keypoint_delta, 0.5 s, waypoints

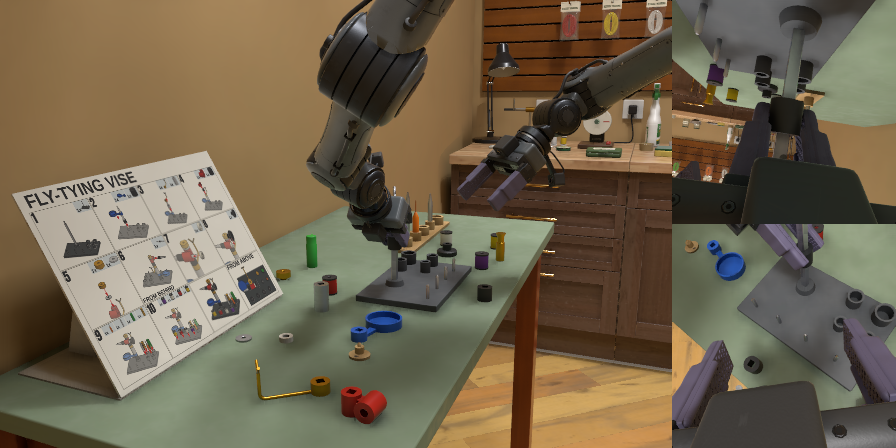R 259 251 1187, -72 64 -27, -35 0 94, 94. L 100 320 1168, 34 63 70, -90 0 44, 24. Base. Camera 424, -1 24 97, 100 3 0

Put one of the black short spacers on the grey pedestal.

R500500500 L500513500522499490480499511 B500500500
